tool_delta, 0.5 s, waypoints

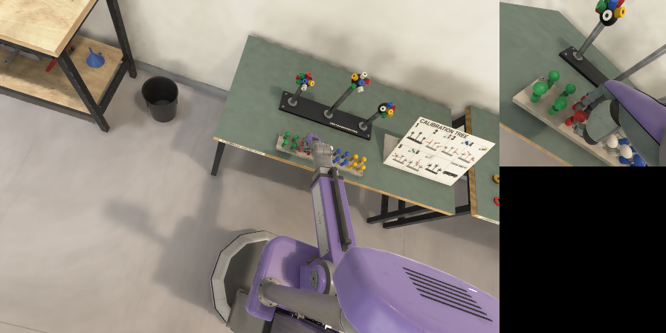R 511 1161 548, 0 100 0, 25 0 97, 17, tips 15 33 121, 24 65 122, 6 64 122, -8 30 73, -17 31 64. Base. Camera 1960, 19 92 34, 98 -20 0

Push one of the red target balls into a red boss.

R500500466500500500486t502521492i498489497m500488495r500498493l500499495
